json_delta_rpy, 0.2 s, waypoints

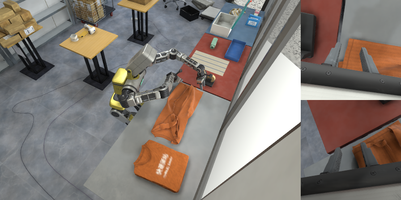R 402 299 74, 37 62 -69, 86 -52 0, 45. L 629 255 78, 32 -10 -94, -29 -96 0, 45. Base. Camera 456 -995 1391, -16 58 -80, 96 27 1

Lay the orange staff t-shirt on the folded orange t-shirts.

{"right": {"position": {"x": 4.1, "y": -7.2, "z": 0.0}, "rotation": {"roll": 0.0, "pitch": 0.0, "yaw": -0.9}}, "left": {"position": {"x": 5.2, "y": -11.0, "z": 0.0}, "rotation": {"roll": 0.0, "pitch": 0.0, "yaw": -1.0}}}
